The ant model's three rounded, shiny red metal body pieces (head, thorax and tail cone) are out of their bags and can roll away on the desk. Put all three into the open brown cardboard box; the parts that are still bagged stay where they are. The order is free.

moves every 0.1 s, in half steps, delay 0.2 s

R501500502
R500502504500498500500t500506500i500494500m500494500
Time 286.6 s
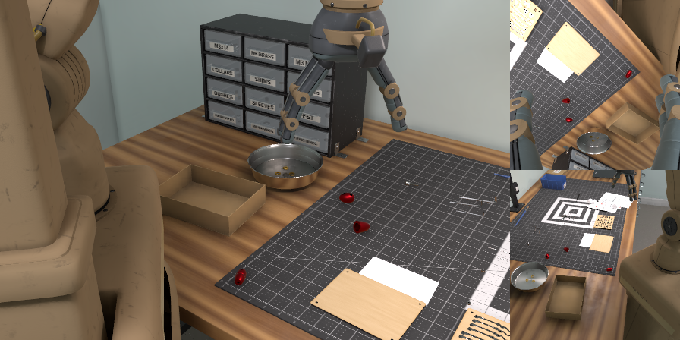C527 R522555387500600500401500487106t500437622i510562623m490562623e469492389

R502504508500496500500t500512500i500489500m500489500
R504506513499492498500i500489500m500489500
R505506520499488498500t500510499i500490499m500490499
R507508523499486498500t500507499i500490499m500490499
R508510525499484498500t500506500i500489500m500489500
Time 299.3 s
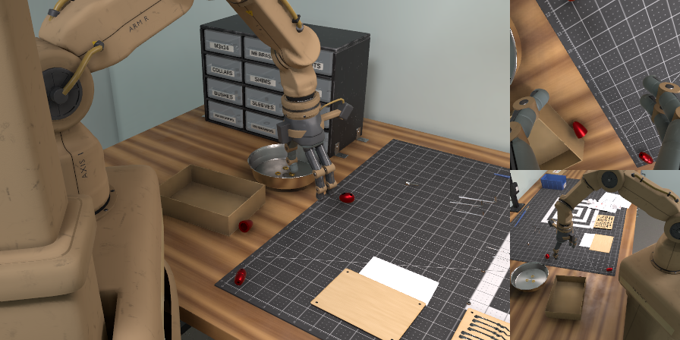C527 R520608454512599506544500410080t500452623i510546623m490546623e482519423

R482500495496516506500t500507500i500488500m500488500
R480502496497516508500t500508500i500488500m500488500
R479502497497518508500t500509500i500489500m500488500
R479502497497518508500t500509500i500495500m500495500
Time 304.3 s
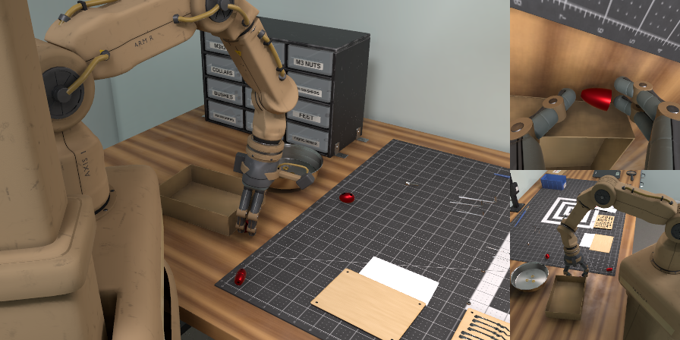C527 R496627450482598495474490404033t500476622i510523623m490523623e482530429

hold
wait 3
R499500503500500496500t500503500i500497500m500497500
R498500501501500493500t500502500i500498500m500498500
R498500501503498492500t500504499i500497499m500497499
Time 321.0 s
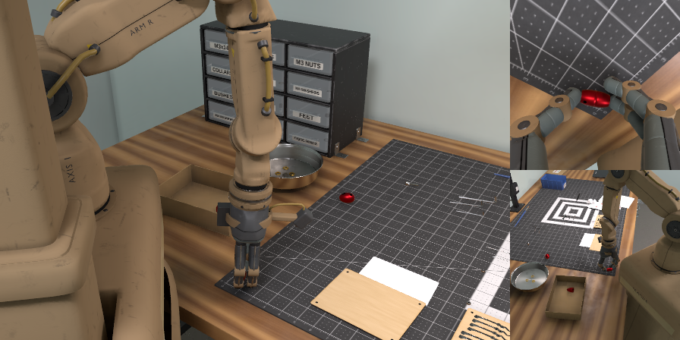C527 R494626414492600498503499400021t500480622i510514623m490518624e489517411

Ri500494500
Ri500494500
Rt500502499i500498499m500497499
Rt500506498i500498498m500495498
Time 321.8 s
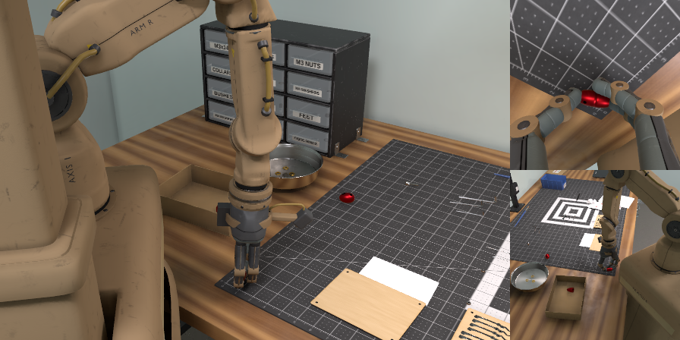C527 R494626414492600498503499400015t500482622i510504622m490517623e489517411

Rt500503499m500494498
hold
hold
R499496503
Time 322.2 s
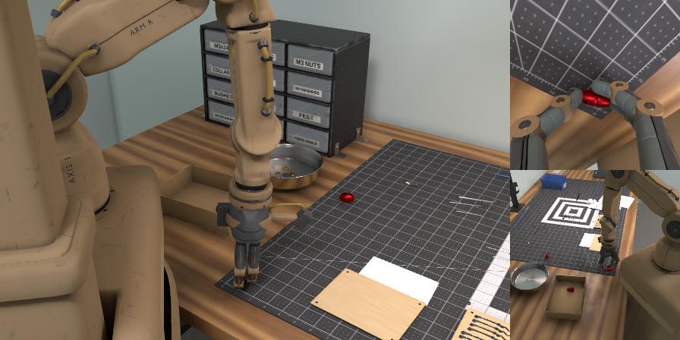C527 R494626414492600498503499400014t500482622i510504622m490518624e489517411

R499492503
R499488503
R500484504
R499480507
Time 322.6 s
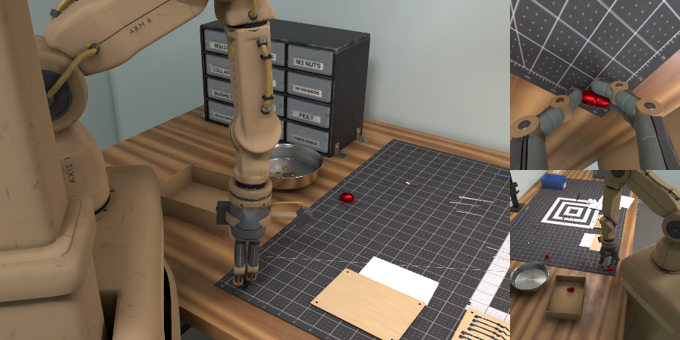C527 R494625414492600498503499400015t500482622i510504622m490517623e489516411

R496478511500498500500
R497476517500494500500
R495476522500488500500
R493474528502484499500
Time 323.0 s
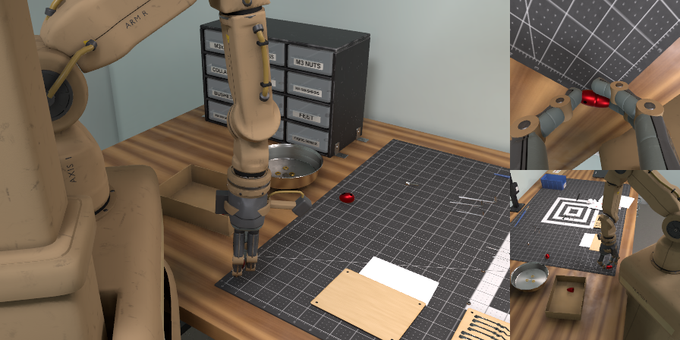C527 R493622415492600498504499400015t500482622i510504622m490517623e486513411

R493474532502480499500
R491478536500478500500
R490482538500480500500
R490482538500480500500
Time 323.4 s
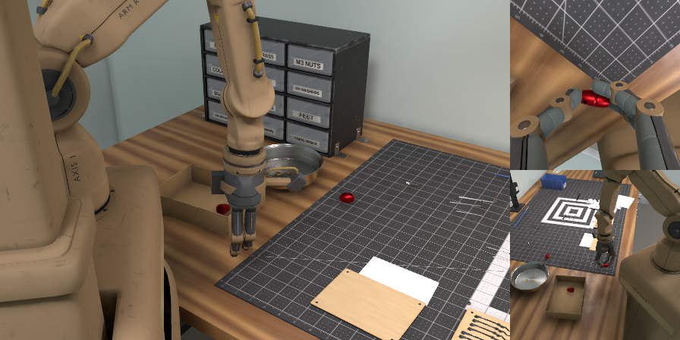C527 R492616420493600498513499401015t500482622i510504622m490517623e481508413

R491484540502478499500
R491488540502478499500
R491490540503480501500
R491490540501480502500
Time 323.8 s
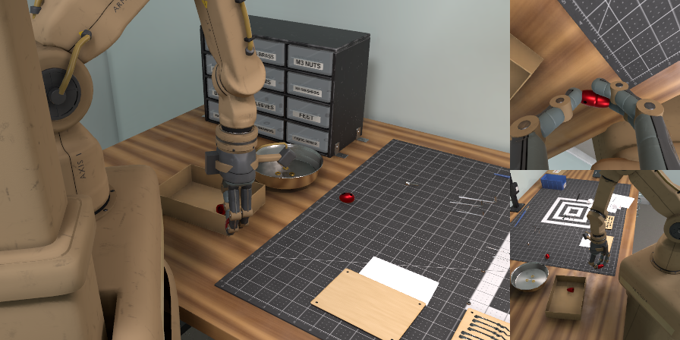C527 R489611429494600497531499405015t500482622i510504622m490517623e476506417

R490490543500478500500
R491492545502478499500
R491496545502480499500
R490498543502480499500
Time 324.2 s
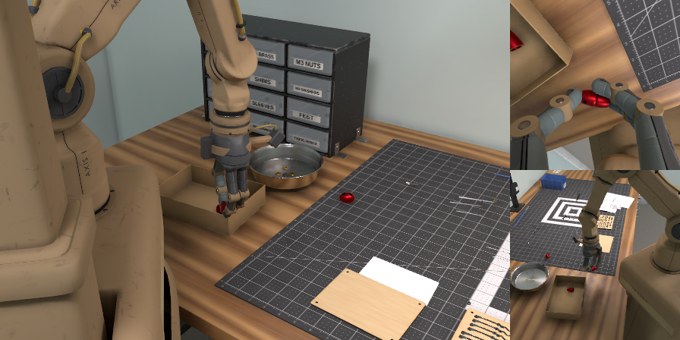C527 R487609438495600496546499411015t500482622i510504622m490517623e472506422

R489500541502478499500
R490502543502478499500
R488502544502478499500
R488502544502480499500
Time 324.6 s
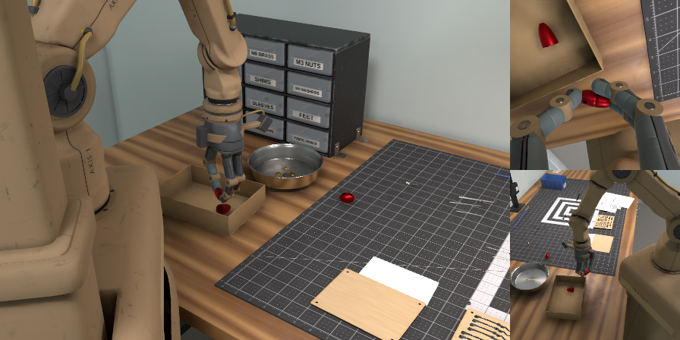C527 R485608447497600496560499420015t500482622i510504622m490517623e469507426

R490506543502480499500
R491508542502478499500
R491510540502478499500
R489512541502480499500
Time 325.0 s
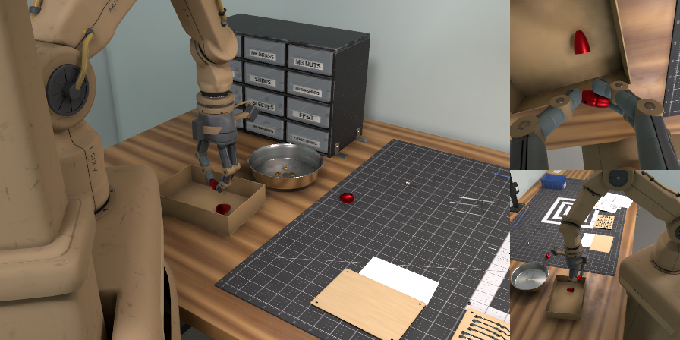C527 R482609456498600496572499430015t500482622i510504622m490517623e466510430

R488514539502480499500
R490516538502482499500
R491520537501486502500
R492524535
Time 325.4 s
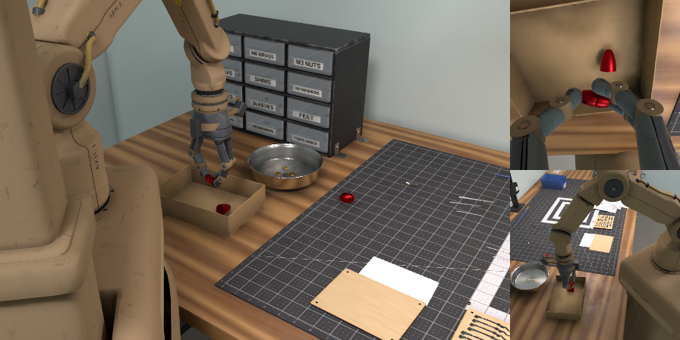C527 R479612465500600496582498443015t500482622i510504622m490517623e464515435

R495526531502498499500
R496528524
R496528520
R496528515
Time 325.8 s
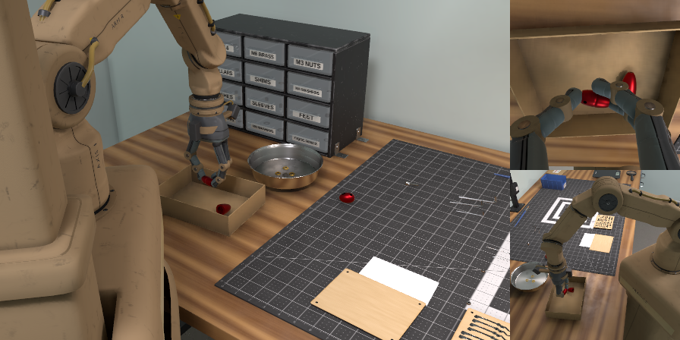C527 R478617472500600496586498448015t500482622i510504622m490517623e463523439

R498526510
R501524506
R500520504
R501514502
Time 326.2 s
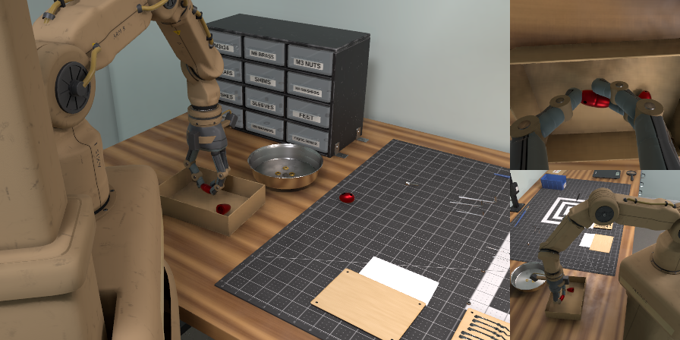C527 R477622475500600496586498448014t500482622i510504622m490517623e463529442

R501508502
R501504502
R500502500
hold
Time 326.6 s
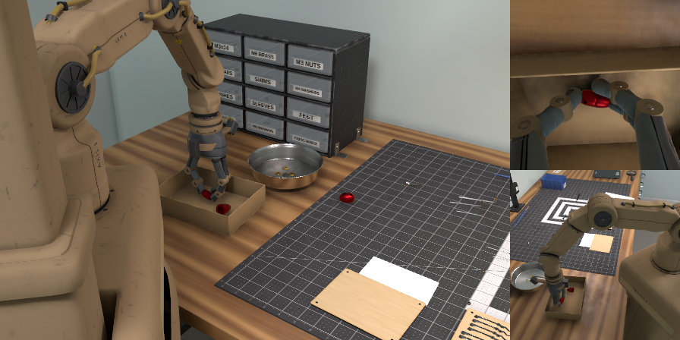C527 R477626476500600497586499448014t500482622i510504622m490517623e463532442

hold
hold
Rm500495499
Rt500502500m500498500
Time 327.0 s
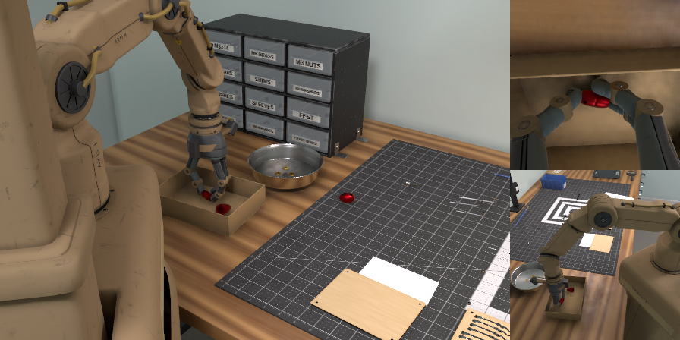C527 R477626476500600497586499448014t500482622i510504622m490517623e463533442

Rt500499500m500501500
Ri500501500
Rt500498500i500502500m500502500
Rt500498500i500503500m500502500
Rt500496500i500504500m500503500
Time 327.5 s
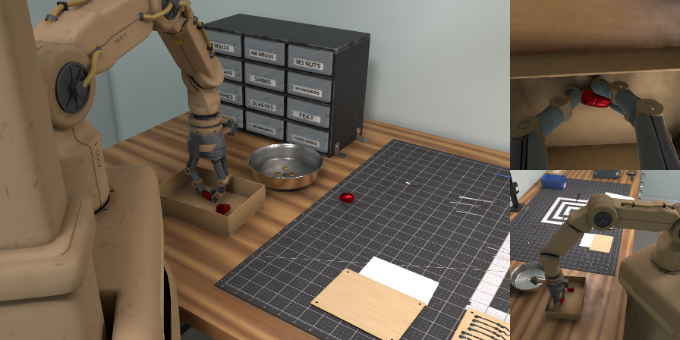C527 R477626476500600497586499448016t500481622i510504622m490519623e463532442

Rt500495500i500512501m500504500
Rt500498500i500515501m500502500
Ri500513501
hold
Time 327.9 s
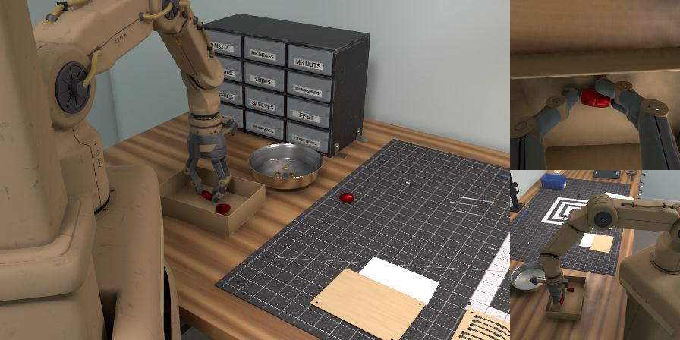C527 R477626476500600497586499448023t500477622i510509622m490521623e463532442

hold
hold
R501496502i500501500
R501492502
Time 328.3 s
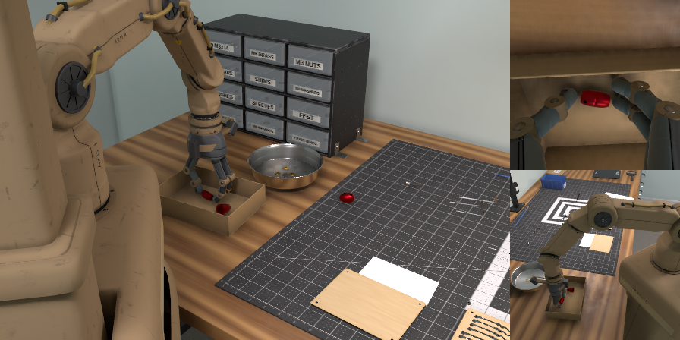C527 R477626476500600497586499448031t500477622i510521623m490522623e463532442

R502490499
R502488499
R502484499
R504482500
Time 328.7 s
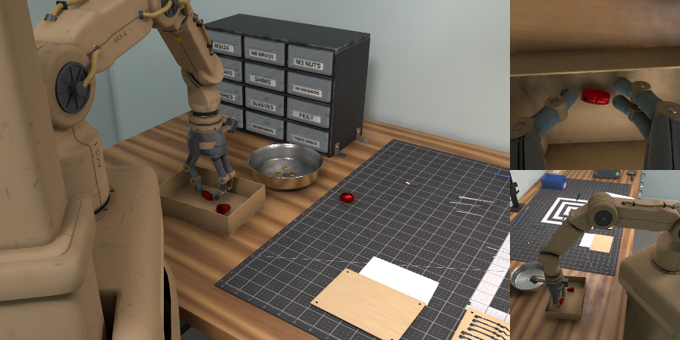C527 R477625476500600497586499448031t500477622i510522623m490522623e463531442

R506480499
R511476499
R514474497
R516472497
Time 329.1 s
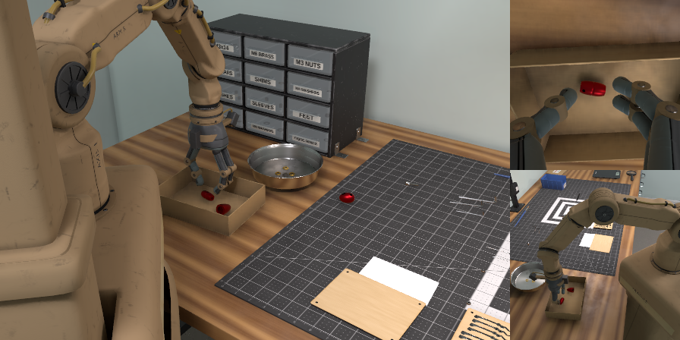C527 R477621476500600497586499448031t500477622i510522623m490522623e463528441

R521472497497490499500
R525474497496480497500
R529478495496472495500
R530480497493466495500
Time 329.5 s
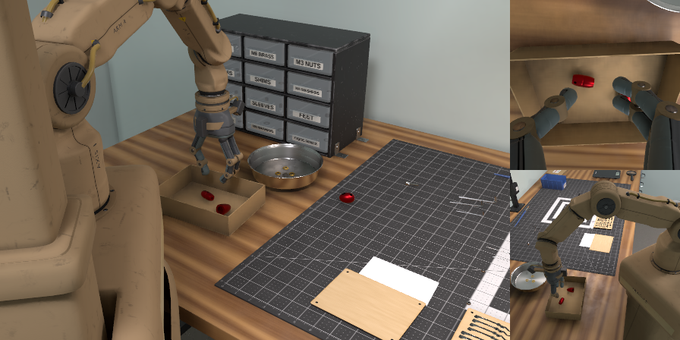C527 R481615475500600497587498451031t500477622i510522623m490522623e464525440

R530484497492464493500
R531486496494462492500
R531486496495462494500
R531486496493464495500
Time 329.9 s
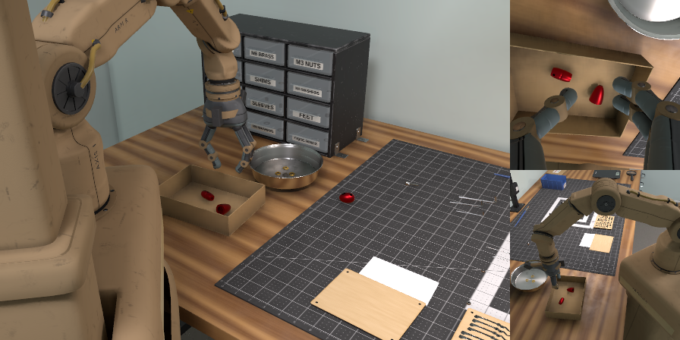C527 R487611474505600493596493473031t500477622i510522623m490522623e465524439

R533488495493464495500
R536490496494464492500
R536494496494464492500
R538496495495464494500
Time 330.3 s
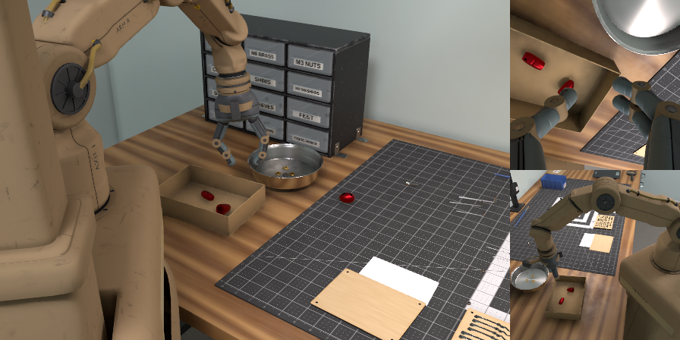C527 R494608473512599491599488501031t500477622i510522623m490522623e467524438

R537498493495462494500
R535498494493462495500
R535498494492464493500
R533500495494464492500
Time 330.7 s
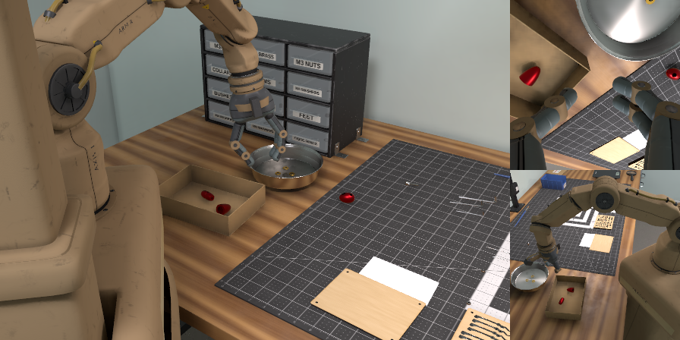C527 R502606472518598491595484526031t500477622i510522623m490522623e469524437

R533502495495464494500
R535502494495464494500
R535504494494464492500
R536504496494462492500
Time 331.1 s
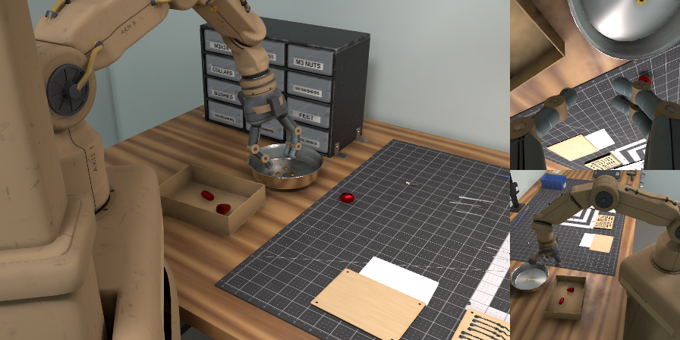C527 R510606471526596493582482555031t500477622i510522623m490522623e471525436

R536508496493462495500
R535510494493464495500
R535508494495464494500
R533508495495464494500
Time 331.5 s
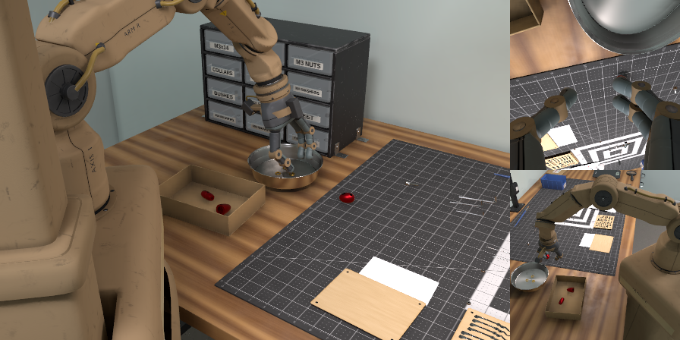C527 R517607470532595496565481574031t500477622i510522623m490522623e474526435

R533512495494464492500
R532512498494464492500
R532512498495466494500
R530514499495466494500
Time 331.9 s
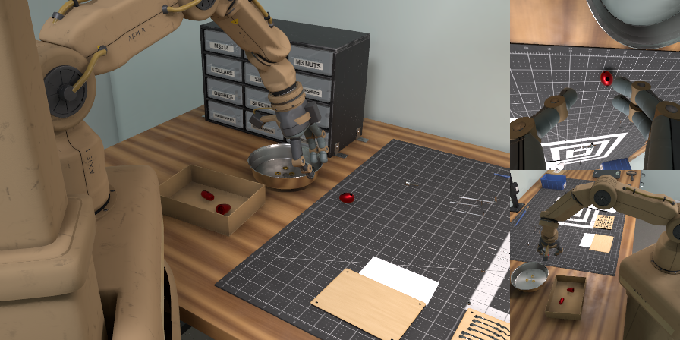C527 R526610469537593502538483591031t500477622i510522623m490522623e477527433

R526516499495470494500
R522516500496472495500
R520514499496476497500
R515514499496480497500
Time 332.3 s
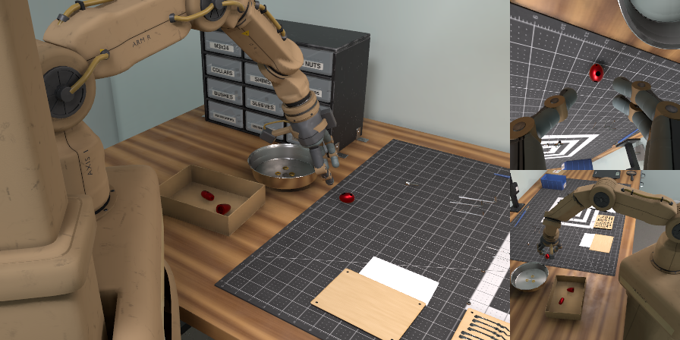C527 R531612468540592507516485598031t500477622i510522623m490522623e480531431

R512514501498488496500
R508512503
R504508505
R504506503500500500500
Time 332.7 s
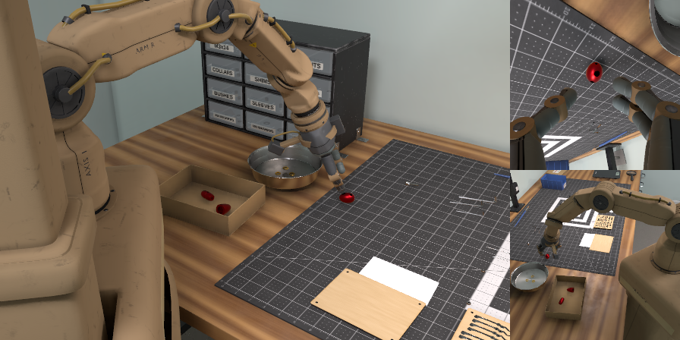C527 R536616468540591512498488599031t500477622i510522623m490522623e482534430

hold
hold
hold
hold
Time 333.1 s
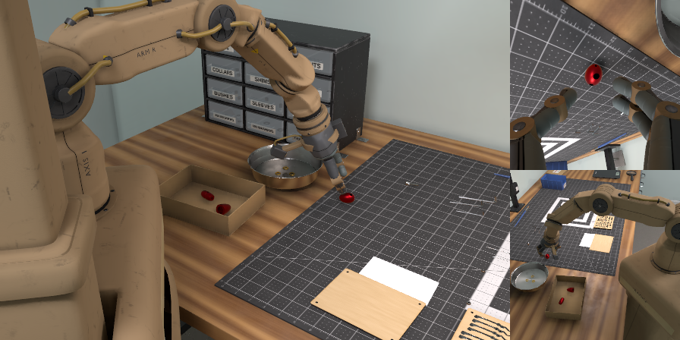C527 R536617468540591512498488599031t500477622i510522623m490522623e482536430

R501504502
R503506501
R504508500
R505510502
R505510502
R507510501
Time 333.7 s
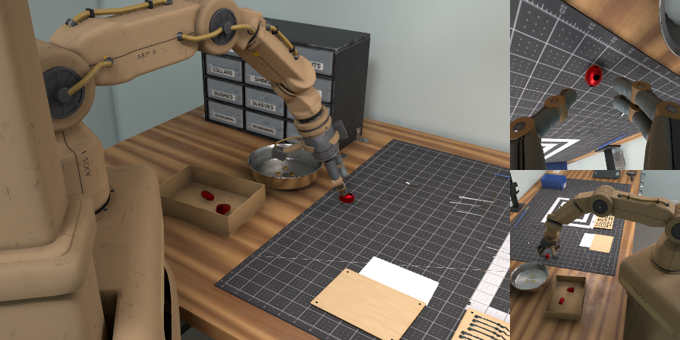C527 R537618468540591512498488599031t500477622i510522623m490522623e483538430

R506510499
R504510500
R504510503
R504512503
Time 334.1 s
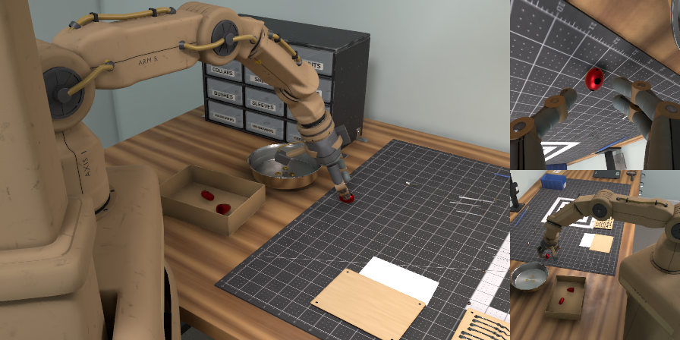C527 R538621468540591512498488599031t500477622i510522623m490522623e483541430

R504512503
R505510502
R505510502
R504510500
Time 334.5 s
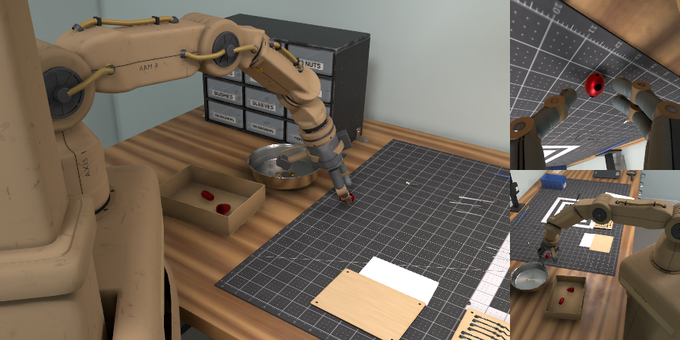C527 R539623469540591512498488599031t500477622i510522623m490522623e483545430

R505510502
R504508503
hold
hold
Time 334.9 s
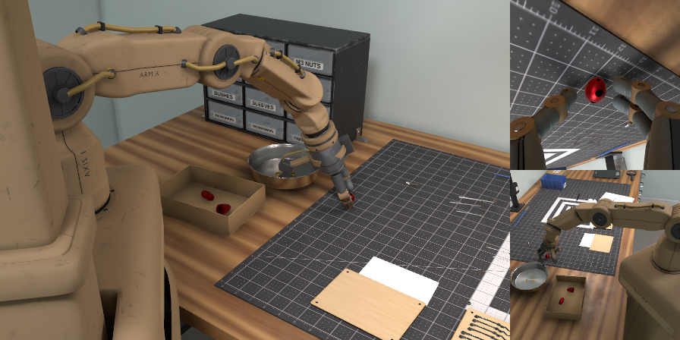C527 R540625469540591512498488599031t500477622i510522623m490522623e483549429

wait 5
Rm500499499
Rt500501500m500498499
R498500501t500504499i500497500m500496499
hold
Rt500504499
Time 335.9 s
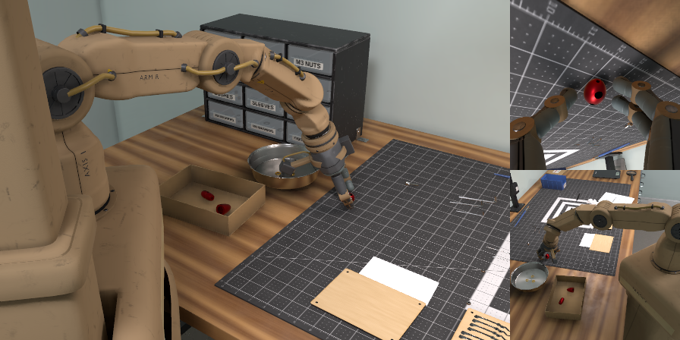C527 R540626469541591512498488599030t500477622i510522623m490521623e483550429

Rt500503500i500498500m500498500
Rt500498501i500501501m500501501
Rt500502500i500498500m500499500
Rt500501500i500498500m500499500
Rt500504500i500495500m500495500
Ri500495500
Rt500503500i500495500
Rt500504500i500495500m500496500
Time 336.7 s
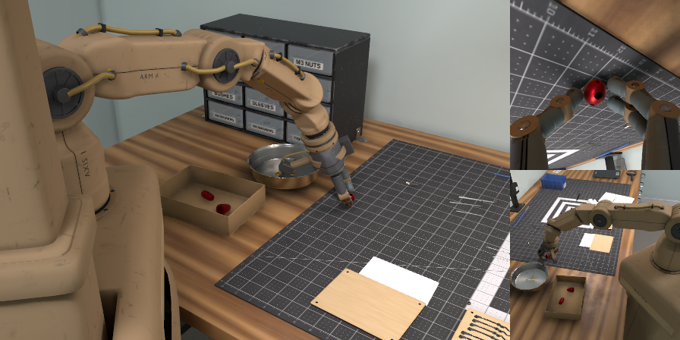C527 R540626469541591512498488599019t500483622i510517623m490516623e483550430

Ri500495500m500495500
Rt500499500i500500499
Rt500502499i500498499m500499499
Rt500504499i500496499m500498499
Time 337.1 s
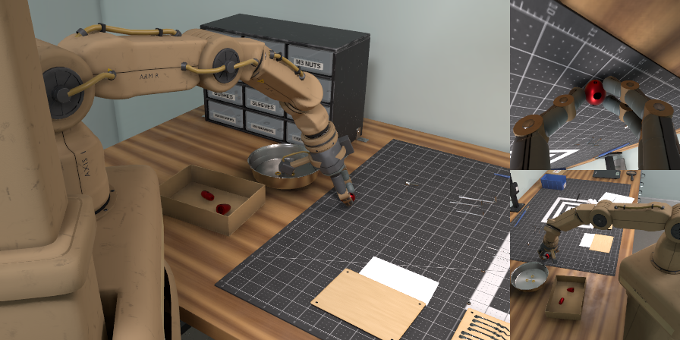C527 R540625469541591512498488599014t500485622i510513624m490513623e483550430

Rm500499499
Ri500497499
hold
hold
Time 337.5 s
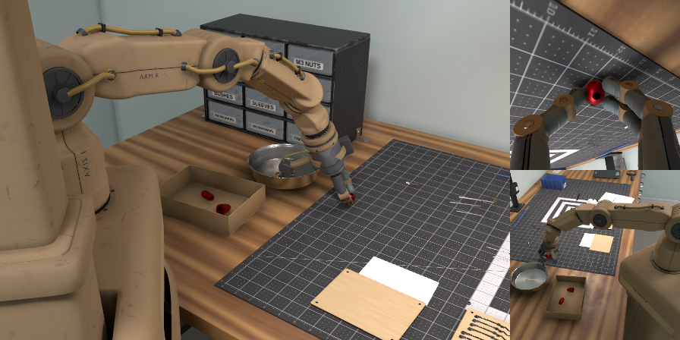C527 R540625469541591512498488599014t500485622i510513624m490513623e483550430

R500500500
R499498498
R497496499
R498494501t500504498i500496499m500497499
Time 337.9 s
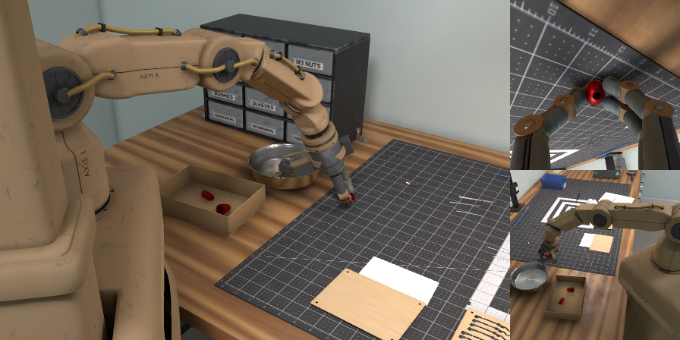C527 R540625469540591512498488599014t500485622i510513623m490513623e483549430

R498494501
R500496500
hold
R500498500
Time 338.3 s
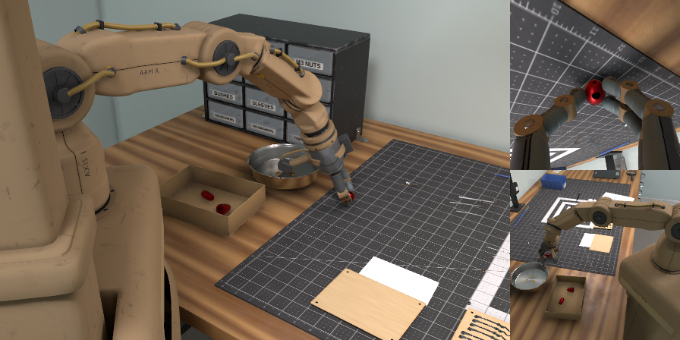C527 R540624469540591512498488599013t500485622i510513623m490513623e483547430

hold
hold
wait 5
R498496501
R496492500
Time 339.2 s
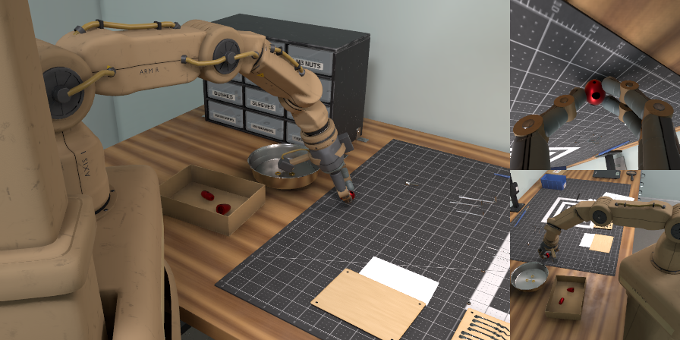C527 R540624469541591512498488599013t500485622i510513623m490513623e483547430

R493488499
R491482500
R487478500499502503500
R482476500500504504500
